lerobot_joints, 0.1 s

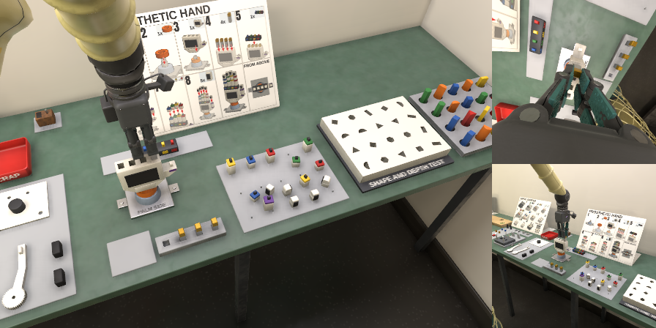R joints 147 20 3 109 -28 -41 -94, 700 -332 170, 0 0 -100, -95 -30 0, 13. Torso joints 605. Base. Camera 185 -496 751, 62 -5 -78, -6 -100 2
{"j1.pos": 147.3, "j2.pos": 19.7, "j3.pos": 2.9, "j4.pos": 108.8, "j5.pos": -28.0, "j6.pos": -41.4, "j7.pos": -94.2, "grip.pos": 12, "t1.pos": 604.6, "forward.pos": 0.0, "left.pos": 0.0, "turn_left.pos": 0.0}

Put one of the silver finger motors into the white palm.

{"j1.pos": 146.6, "j2.pos": 19.5, "j3.pos": 2.8, "j4.pos": 108.8, "j5.pos": -28.3, "j6.pos": -40.6, "j7.pos": -94.0, "grip.pos": 6, "t1.pos": 604.7, "forward.pos": 0.1, "left.pos": 0.0, "turn_left.pos": 0.0}
